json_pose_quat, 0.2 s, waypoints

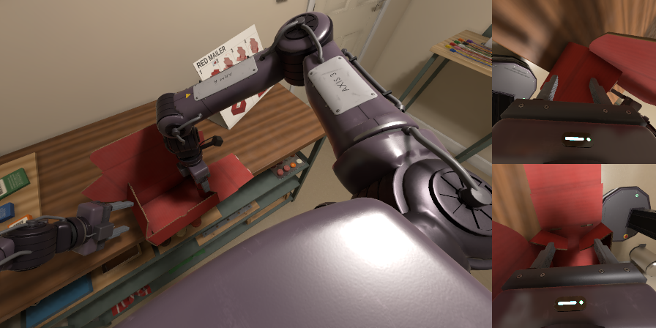R 469 -94 946, -1 -1 -100, -100 -4 1, 77. L 460 139 973, 32 -50 -81, 54 -61 58, 62. Base. Head -34 56. Camera 111 -38 1521, 47 -32 -83, -56 -83 0
{"right": {"position": [0.469, -0.094, 0.946], "rotation": [0.004, 0.721, -0.693, -0.001], "gripper": 0.077}, "left": {"position": [0.460, 0.139, 0.973], "rotation": [0.302, 0.895, 0.322, 0.067], "gripper": 0.062}, "base": [0.000, 0.000, 0.000], "head": [-0.592, 0.973]}

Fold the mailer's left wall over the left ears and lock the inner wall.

{"right": {"position": [0.470, -0.095, 0.934], "rotation": [0.003, 0.719, -0.695, 0.000], "gripper": 0.078}, "left": {"position": [0.475, 0.120, 0.961], "rotation": [0.282, 0.931, 0.182, 0.142], "gripper": 0.056}}
